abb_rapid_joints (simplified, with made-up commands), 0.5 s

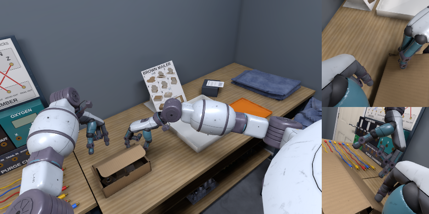R joints 84 40 -58 96 76 -49 7, 802 -34 122, 2 35 -93, 74 63 25, 31, tips 21 23 153, 22 94 155, 8 55 87. L joints 107 19 -67 50 85 -96 -11, 869 105 169, -51 19 -84, -56 67 49, 72, tips 22 5 153, 22 -121 155, 8 -54 93. Torso joints 453. Base. Camera 151 202 808, 70 -42 -57, -57 -82 -9
T_ROB_R: MoveAbsJ [83.8,39.9,-57.6,96.3,75.5,-49.2,7.2], v10, fine, tool0;
T_ROB_R: g_MoveTo 30.9;
T_ROB_R: Set_thumb [20.8,22.8,152.8];
T_ROB_R: Set_index [21.6,93.6,154.7];
T_ROB_R: Set_middle [8.3,54.7,87.4];
T_ROB_L: MoveAbsJ [106.9,18.6,-67.2,50.0,85.2,-95.8,-11.3], v10, fine, tool0;
T_ROB_L: g_MoveTo 71.9;
T_ROB_L: Set_thumb [21.6,4.9,153.4];
T_ROB_L: Set_index [21.5,-120.6,154.7];
T_ROB_L: Set_middle [8.0,-54.1,92.8];
Set_torso [452.8];
Set_base [0.0,0.0,0.0];

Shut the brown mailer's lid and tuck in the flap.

T_ROB_R: MoveAbsJ [83.9,39.8,-57.7,96.3,75.3,-49.4,7.5], v10, fine, tool0;
T_ROB_R: g_MoveTo 14.7;
T_ROB_R: Set_thumb [22.8,26.9,152.9];
T_ROB_R: Set_index [21.5,87.8,154.2];
T_ROB_R: Set_middle [8.3,54.8,83.3];
T_ROB_L: MoveAbsJ [105.6,16.1,-70.4,45.5,84.6,-93.8,-13.7], v150, fine, tool0;
T_ROB_L: g_MoveTo 71.8;
T_ROB_L: Set_index [21.6,-120.5,154.7];
T_ROB_L: Set_middle [8.0,-54.2,92.8];
